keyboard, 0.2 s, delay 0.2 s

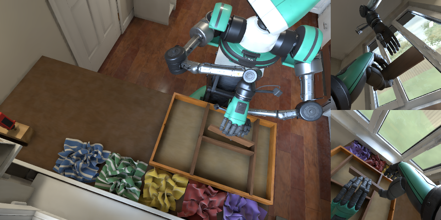R 320 721 325, 0 100 0, -30 0 -95, 48, tips 15 15 124, 21 78 125, 4 78 125, -12 79 122, -27 81 109. L 362 809 322, -30 1 -95, 0 100 1, 44, tips 15 -15 124, 21 -74 126, 5 -74 125, -13 -70 122, -28 -70 109. Base. Camera 1764, 6 88 47, 100 -7 0

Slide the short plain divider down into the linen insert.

R> f5 x2 thumb 0 2 0 index 0 -2 0 ring 0 -2 0 little 0 -3 0 L> x15
